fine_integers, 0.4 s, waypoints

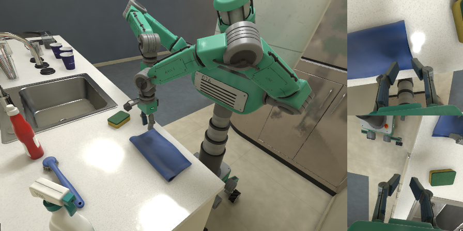R 331 -238 1058, 0 -1 -100, 100 -1 0, 24. L 443 -103 973, 0 0 -100, -2 -100 0, 29. Base. Camera 794 414 1485, -56 -58 -59, -75 66 6
33107,-23794,105812,22332,22010,-95,2415,44326,-10332,97306,31380,-297,-20,2924,0,0,0

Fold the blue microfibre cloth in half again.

33136,-23785,105801,22335,22006,-90,2414,46447,-9296,92996,31433,-277,85,2925,-6,-26,1
